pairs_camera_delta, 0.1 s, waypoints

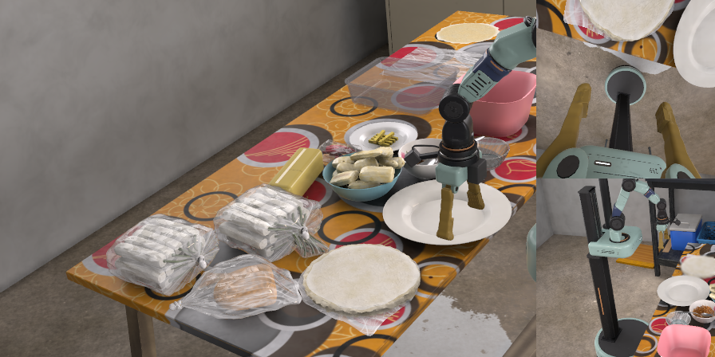R 344 69 1544, 14 87 47, 63 -45 64, 100. Camera 1755, -14 -87 -47

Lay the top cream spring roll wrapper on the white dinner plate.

position x=+3 y=+16 z=+9
